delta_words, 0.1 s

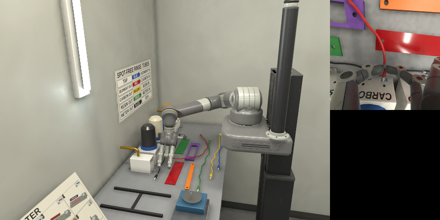R -4 727 1364, -5 100 1, -22 0 -98, 4, tips 0 -16 157, 30 125 157, 0 11 160, -30 113 167. Base. Camera 1570, -1 30 95, 100 3 0

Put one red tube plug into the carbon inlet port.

R left 11 down 7 away 5 tipleft 1 close 4t500514492i500502498m500477484r500500500 B500500500
